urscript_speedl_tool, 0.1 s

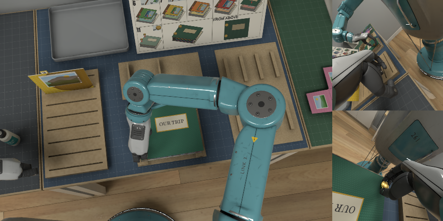R -64 920 178, 0 100 1, -18 1 -98, 16, tips 15 31 124, 24 62 125, 7 62 125. L -386 885 93, 0 100 0, -99 0 -15, 23, tips 16 -20 106, 17 -73 107, 6 -44 74. Base. Camera 979, 0 95 30, 100 0 0

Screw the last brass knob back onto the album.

speedl(in_tool([0.000, 0.000, 0.000, 0.07, -0.03, 1.71]), a=5) # right
rq_move(252) # right
set_thumb([0.000, 0.000, 0.000]) # right
set_index([0.000, 0.000, 0.000]) # right
set_middle([0.000, 0.000, 0.000]) # right
speedl(in_tool([0.000, 0.000, 0.000, 0.00, 0.00, 0.00]), a=5) # left
rq_move(193) # left
set_thumb([0.000, 0.000, 0.000]) # left
set_index([0.000, 0.000, 0.000]) # left
set_middle([0.000, 0.000, 0.000]) # left
set_base([0.000, 0.000, 0.00])
